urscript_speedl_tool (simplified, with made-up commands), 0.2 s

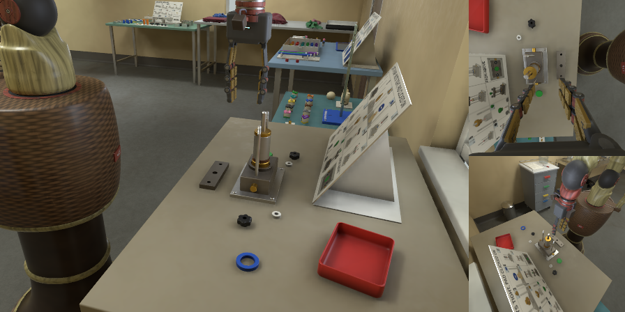R 35 239 815, 0 100 0, -97 0 25, 56. Base. Camera 1263, 1 44 90, 100 -3 0

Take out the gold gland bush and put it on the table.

speedl(in_tool([0.054, -0.138, 0.001, 0.00, 0.00, 0.00]), a=5)
rq_move(148)
set_base([0.000, 0.000, 0.00])
